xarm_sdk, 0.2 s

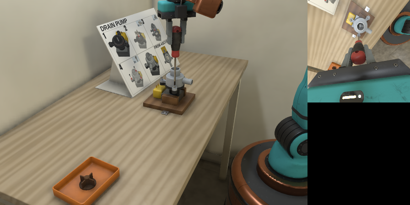R 562 118 259, 0 0 -100, -91 -41 0, 32. Camera 508 1040 526, 12 -87 -48, -99 -13 0
arm.set_servo_cartesian([561.8, 118.4, 259.4, 179.9, -0.1, -65.6])
arm.set_gripper_position(244)

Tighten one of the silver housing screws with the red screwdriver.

arm.set_servo_cartesian([562.8, 118.7, 258.3, 179.8, 0.0, -30.6])
arm.set_gripper_position(168)
